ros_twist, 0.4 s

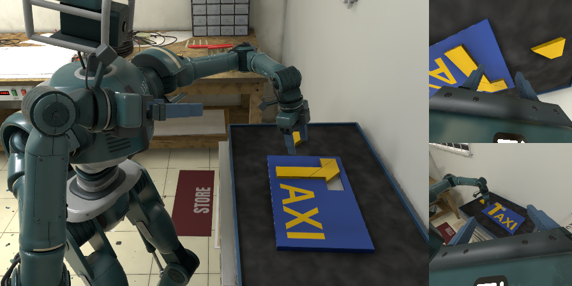R 367 -140 385, 39 87 -29, 91 -31 29, 110. L 462 322 69, 23 8 -97, 11 99 11, 67. Base. Camera 719 -608 695, -42 72 -55, 87 50 -1

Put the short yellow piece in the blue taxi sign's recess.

right_twist: {linear: {x: 0.000, y: 0.000, z: 0.000}, angular: {x: 0.00, y: 0.00, z: 0.00}}
right_gripper: {position: 0.110}
left_twist: {linear: {x: -0.037, y: 0.132, z: -0.002}, angular: {x: 0.38, y: 0.35, z: -1.07}}
left_gripper: {position: 0.067}
cmd_vel: {linear: {x: 0.000, y: 0.000}, angular: {z: 0.000}}
